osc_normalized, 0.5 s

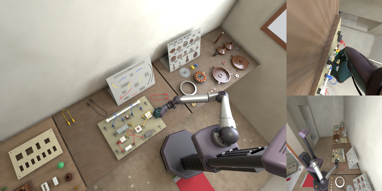R 424 353 43, 41 80 -44, -89 46 0, 0, tips 16 36 106, 19 56 108, 6 45 63, -10 43 56, -22 42 50. Base. Camera 106 670 1323, 35 -21 -91, -31 -95 9

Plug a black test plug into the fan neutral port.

[0.005, 0.000, -0.007, 0.000, 0.000, 0.000, 1.00, 0.000, 0.000, 0.000, 0.000, 0.000, 0.000, 0.000, 0.000, 0.000, 0.000, 0.000, 0.000, 0.000, 0.000, 0.000, 0.000, 0.000, 0.000]
